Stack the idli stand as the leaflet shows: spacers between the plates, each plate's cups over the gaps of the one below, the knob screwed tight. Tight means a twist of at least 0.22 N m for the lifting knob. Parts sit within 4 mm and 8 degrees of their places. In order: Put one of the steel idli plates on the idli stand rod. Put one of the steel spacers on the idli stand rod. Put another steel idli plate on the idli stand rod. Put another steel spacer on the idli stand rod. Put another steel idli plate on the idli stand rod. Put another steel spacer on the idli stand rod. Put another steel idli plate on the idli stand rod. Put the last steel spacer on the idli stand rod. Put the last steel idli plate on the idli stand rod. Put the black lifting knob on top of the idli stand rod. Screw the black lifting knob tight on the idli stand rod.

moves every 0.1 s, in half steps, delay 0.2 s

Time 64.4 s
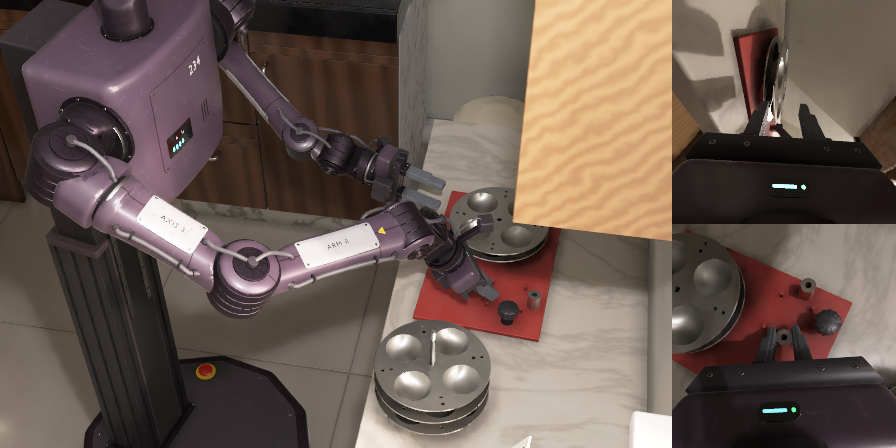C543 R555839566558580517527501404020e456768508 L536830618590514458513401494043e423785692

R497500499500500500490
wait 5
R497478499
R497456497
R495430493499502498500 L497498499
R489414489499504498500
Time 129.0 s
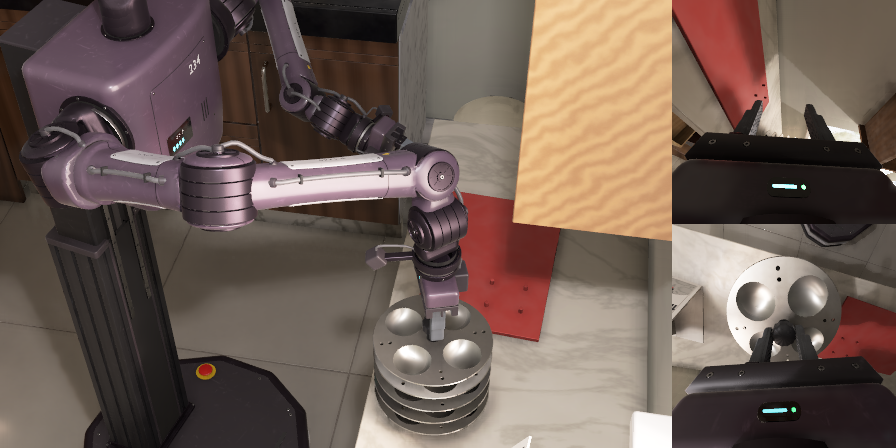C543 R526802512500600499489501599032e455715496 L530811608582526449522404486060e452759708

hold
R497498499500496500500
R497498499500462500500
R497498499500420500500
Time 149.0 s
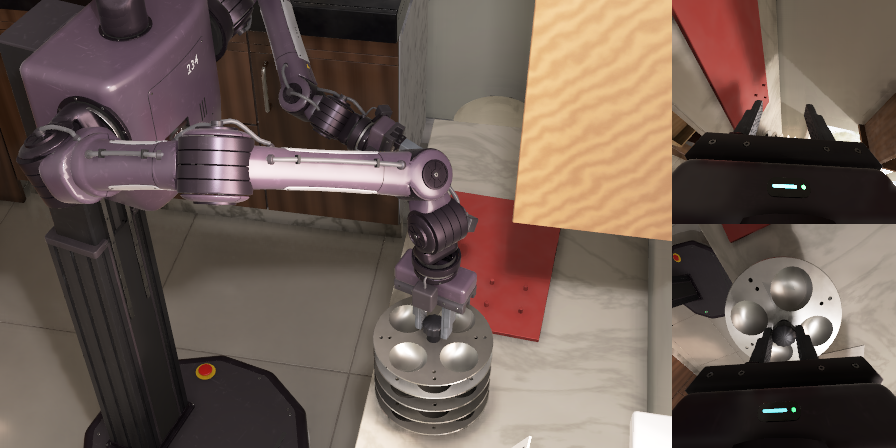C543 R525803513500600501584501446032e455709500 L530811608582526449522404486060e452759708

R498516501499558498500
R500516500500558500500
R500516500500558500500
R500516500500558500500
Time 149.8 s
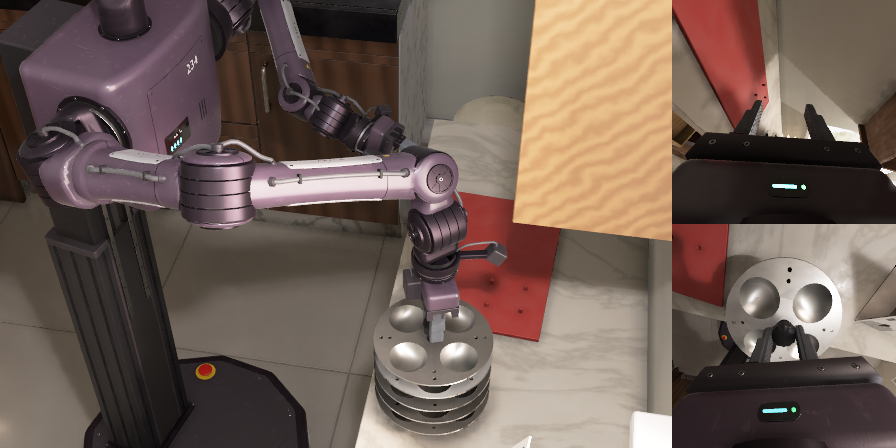C543 R526803513500600501515501401032e455715497 L530810608582526449522404486060e452759708

R499516498500558500500
R499516498500560500500
R499516498500560500500
R499518498500558500500
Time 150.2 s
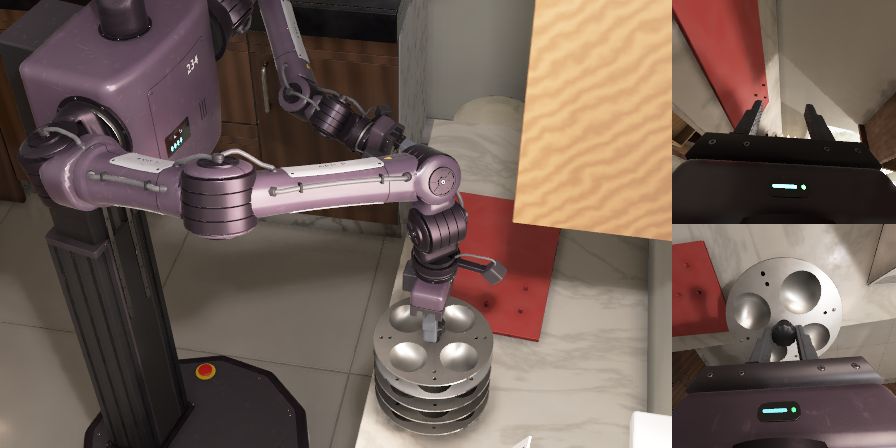C543 R526803513501600500466501406032e455718496 L530811608582526449522404486060e452759708

R499516498500558500500
R499516498500560500500
R498516496500560500500
R498516496500560500500
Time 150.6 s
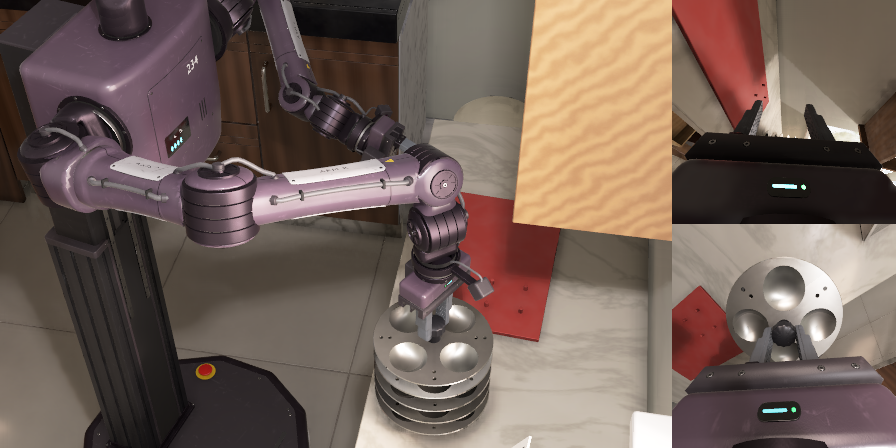C543 R526803513501600500433501426032e456721495 L530810608582526449522404486060e452759708

R498518496500560500500
R498516496500562500500
R498516496500560500500
R499500498500486500500
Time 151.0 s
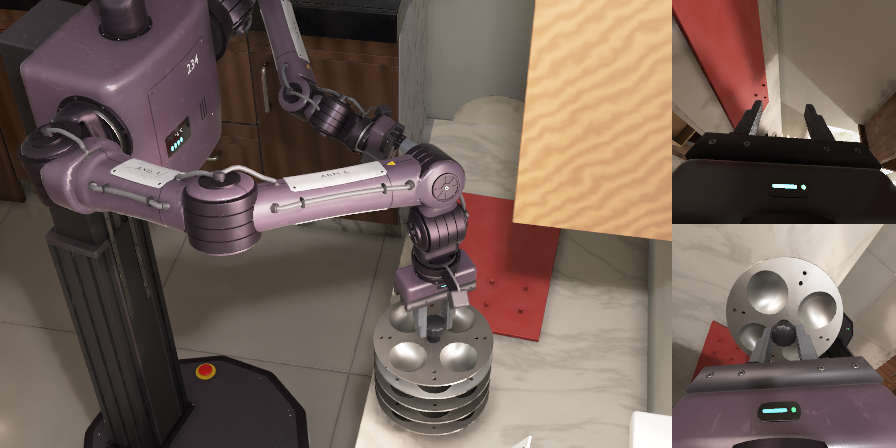C543 R526803513501600500406501467032e456723494 L530810609582526449522404486060e452759708

hold
R497500499500486500500
hold
hold
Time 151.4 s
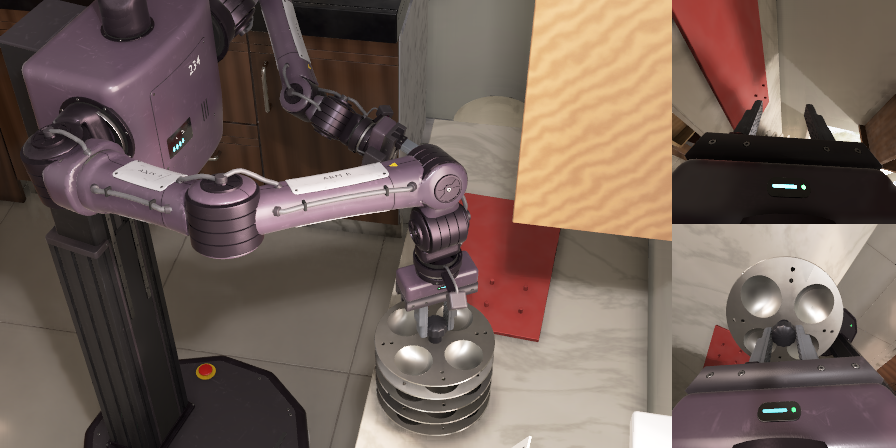C543 R527803513501600500405501467032e456724494 L531811608582527449522404486060e452759708

R496502500
R496506500
R496510500500504500500
R496514500500516500500
R496516500500532500500
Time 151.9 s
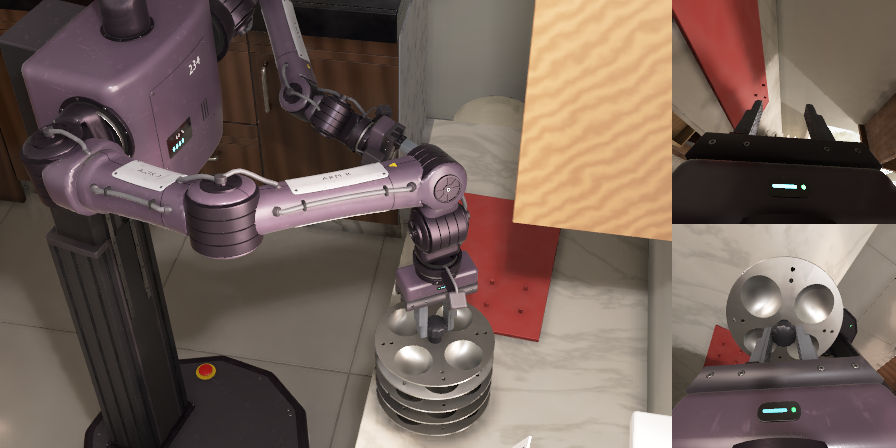C543 R527803513501600500405501467032e456724494 L530811608582526449522404486060e452758708

R496516500500540500500
R497516499500538500500
R497518497501524502500
hold
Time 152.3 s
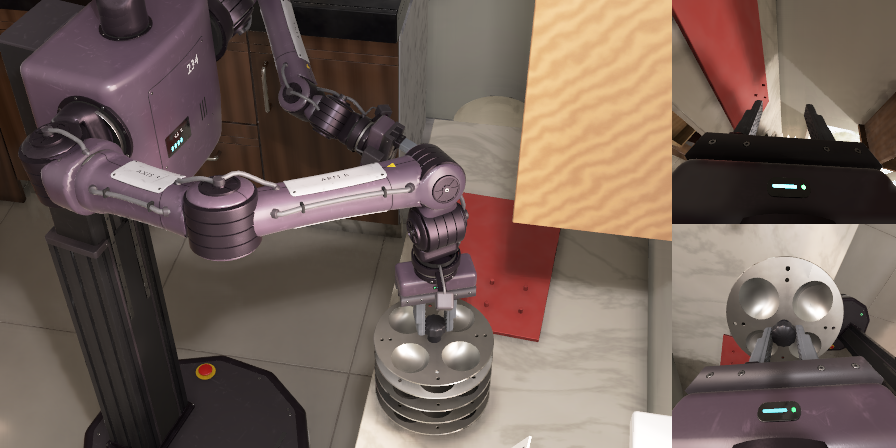C543 R526803513501600499401501484032e456725494 L530810608582526449522404486060e452759708

hold
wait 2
R497504497500502500514
R496506495501504502522
hold
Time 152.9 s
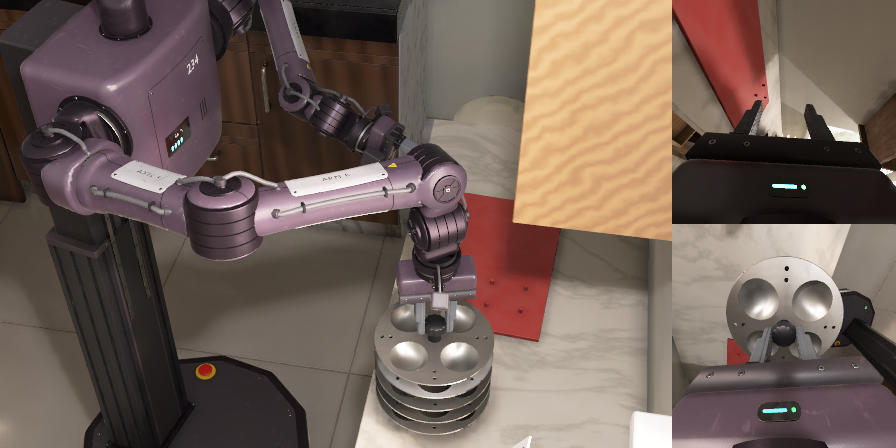C543 R527803513501600499400501492032e456725494 L530811608582526449522404486060e452759708

R494508496500504500500
hold
R496494500e503488507
R496480500e502476510
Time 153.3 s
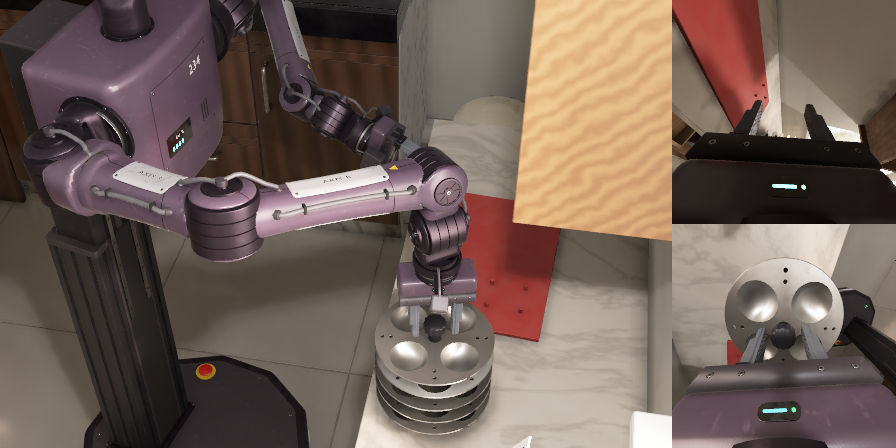C543 R527804513501600500400501494054e456725493 L530811608582527449522404486060e452759708

R494464500500500500503e499472509
R484456498e491464499
R467456494500500500510e477452486
R441466490e459446470
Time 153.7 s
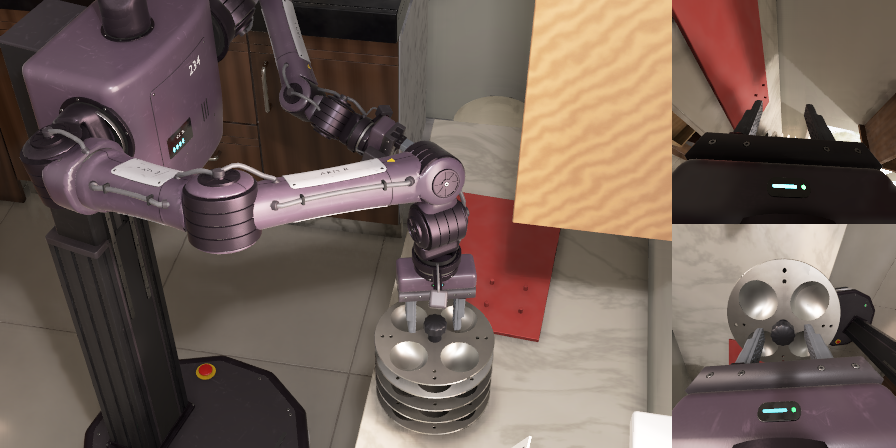C543 R526800513501600500400501495057e455721494 L530811608582526449522404486060e453758708

R419478489500500500510e441446458
R409482486e432446457
R406484483500500500509e430450462
R409486484e430466462
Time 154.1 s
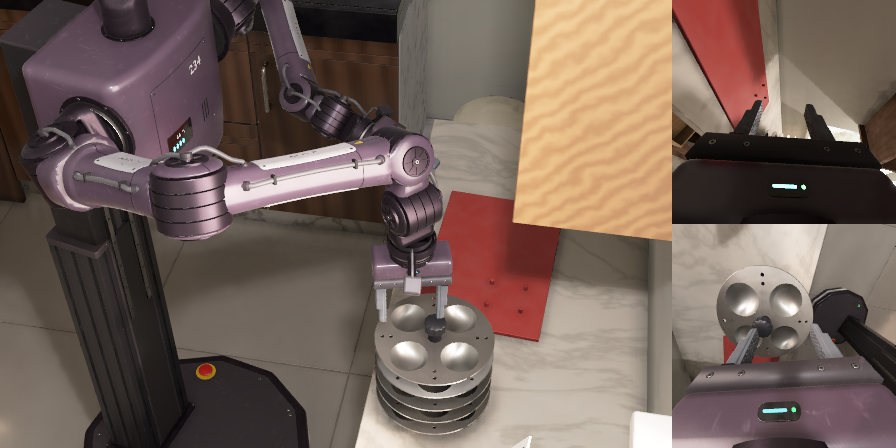C543 R515793511501600499400501494077e445709487 L530811608582526449522404486060e452758708

R416488486501500502504e436486462
R433488489e451496471
R451490492
R474494496
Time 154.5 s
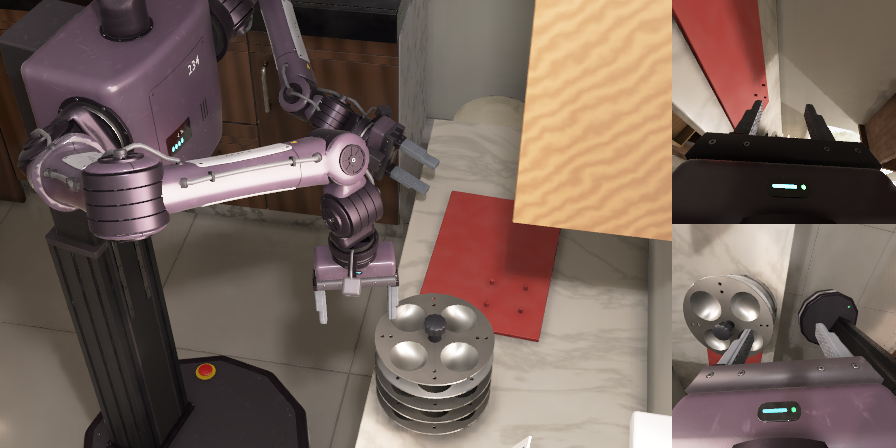C543 R496790508501600499400501495090e429701478 L530811608582526449522404486060e452758708

hold
R498500501
hold
hold
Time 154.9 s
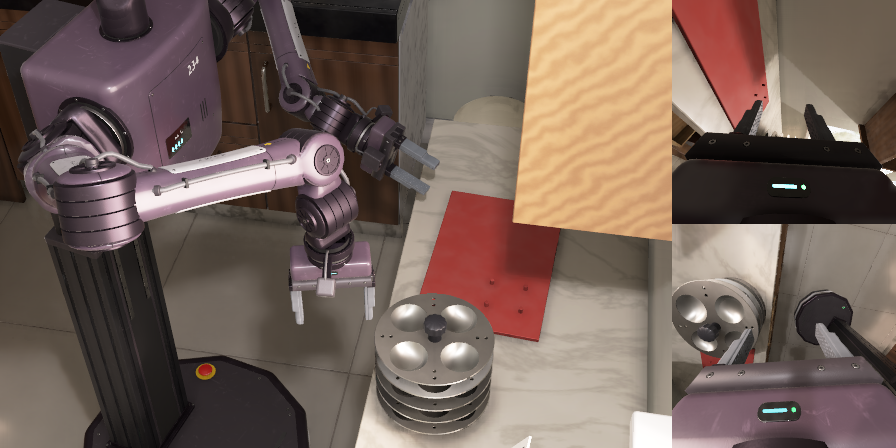C543 R489788507501600499400501495090e424701475 L530811608582526449522404486060e453759708

hold
hold
hold
hold
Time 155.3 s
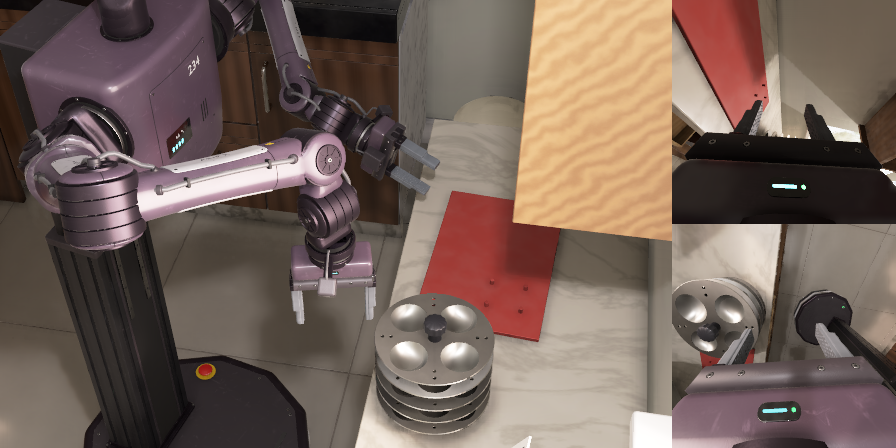C543 R489789507500600499400500495090e424701475 L530811608582526449522404486060e452758708

hold
hold
hold
hold
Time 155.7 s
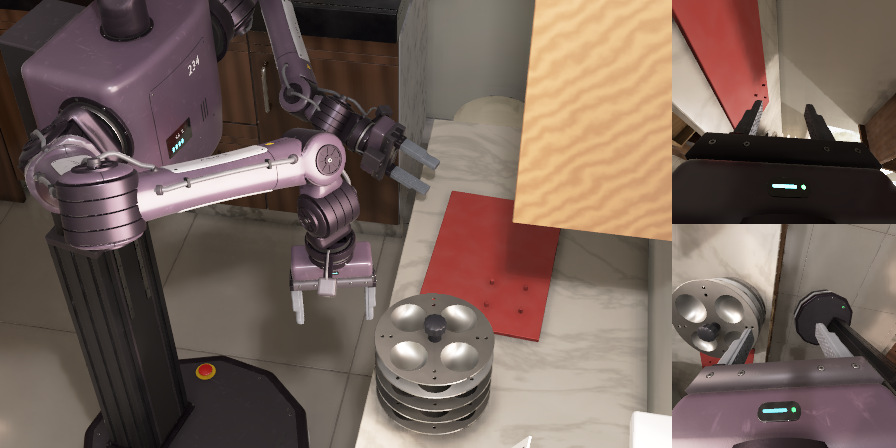C543 R489789507500600499400500495090e424701475 L530811608582526449522404486060e452758708

done
